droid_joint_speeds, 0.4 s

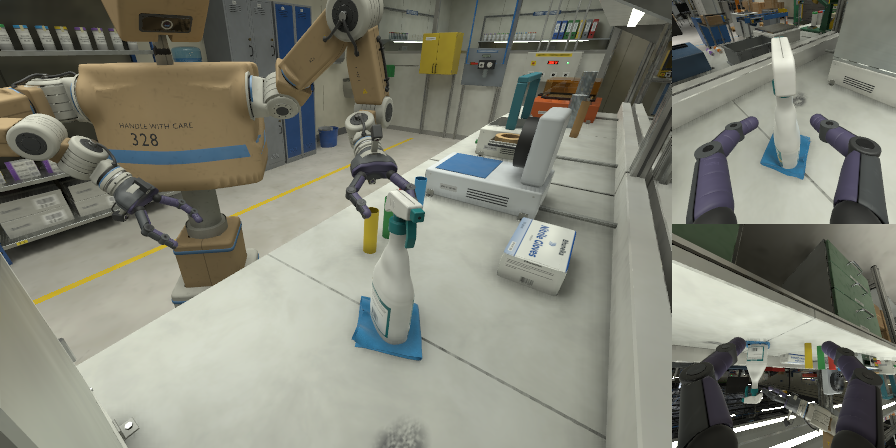R joints 88 21 -96 127 -40 -24 15, 299 57 115, 15 72 -67, -98 21 1, 89, tips 0 -53 146, 0 52 147. L joints 141 30 131 132 75 -35 -162, 448 472 213, 93 4 -37, 4 -100 0, 60, tips 0 39 146, 0 -38 146. Torso joints 522. Camera 920 331 460, -86 9 -49, 11 99 -1

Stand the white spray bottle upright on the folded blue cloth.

[0.00, 0.00, 0.00, -0.01, 0.00, 0.01, -0.01, 0.30, 0.000, 0.000, 0.000, 0.000, 0.000, 0.000, 0.37, 0.21, -0.14, 0.22, -0.16, 0.16, -0.29, 0.52, 0.000, 0.000, 0.000, 0.000, 0.000, 0.000, 0.000]
